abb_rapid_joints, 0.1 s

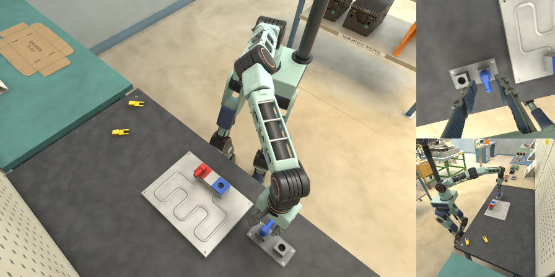R joints -6 67 49 46 135 -81 55, 649 261 106, -1 0 -100, -27 -96 1, 44. Torso joints 405. Base. Camera 980 229 955, -51 -26 -82, -46 89 0
MoveAbsJ [-5.8,67.3,49.3,45.6,135.3,-81.4,54.9], vmax, fine, tool0;
g_MoveTo 44.2;
Set_torso [404.7];
Set_base [0.0,0.0,0.0];

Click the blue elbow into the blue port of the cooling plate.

MoveAbsJ [-5.9,68.0,49.1,45.6,135.0,-80.7,55.0], vmax, fine, tool0;
Set_base [-0.1,-0.2,0.0];
